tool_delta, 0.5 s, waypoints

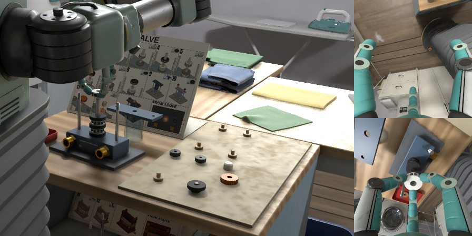R -178 393 1323, 0 100 0, -52 0 -85, 29, tips 0 -22 146, 20 12 146, -20 12 146. L -612 253 1231, 0 100 0, 99 0 -15, 142, tips 0 82 147, 71 -41 147, -71 -41 147. Base. Camera 1429, 2 33 95, 100 -7 0

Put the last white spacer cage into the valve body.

R500500503500500500485t500511496i486492493m514493494 L500500500 B500500500
